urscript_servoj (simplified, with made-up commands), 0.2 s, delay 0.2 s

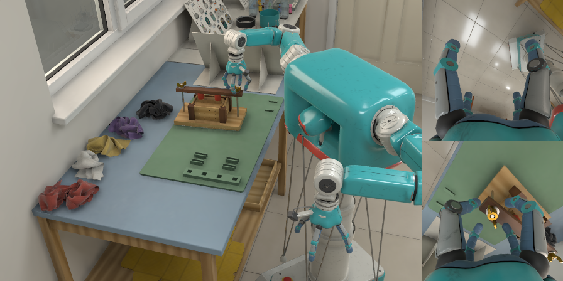R joints -53 65 65 139 94 -104 61, 143 -509 182, 0 0 -100, 70 -72 0, 58, tips 0 -36 123, 36 0 123, 0 36 124, -36 0 123. L joints 64 91 -53 117 -79 91 -17, 384 397 214, 0 0 -100, 51 -86 0, 126, tips 0 73 123, 73 0 123, 0 -73 123, -73 0 123. Torso joints 416. Base. Camera 1036 1161 1224, -34 -75 -57, -89 45 -6
right: servoj([-0.9267, 1.1391, 1.1292, 2.4241, 1.6364, -1.8201, 1.0698])
right: rq_move(138)
right: set_thumb([0.000, -0.036, 0.123])
right: set_index([0.036, 0.000, 0.123])
right: set_middle([0.000, 0.036, 0.124])
right: set_ring([-0.036, 0.000, 0.123])
left: servoj([1.1238, 1.5965, -0.9290, 2.0404, -1.3745, 1.5862, -0.3050])
left: rq_move(0)
left: set_thumb([0.000, 0.073, 0.123])
left: set_index([0.073, 0.000, 0.123])
left: set_middle([0.000, -0.073, 0.123])
left: set_ring([-0.073, 0.000, 0.123])
set_torso([0.416])
set_base([0.000, 0.000, 0.0000])

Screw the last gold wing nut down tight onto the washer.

right: servoj([-0.8938, 1.1275, 1.1191, 2.4255, 1.6324, -1.8482, 0.2337])
right: rq_move(137)
right: set_index([0.036, 0.000, 0.124])
right: set_middle([0.000, 0.036, 0.123])
left: servoj([1.1253, 1.5973, -0.9280, 2.0408, -1.3732, 1.5867, -0.3048])
set_base([0.000, 0.000, 0.0004])
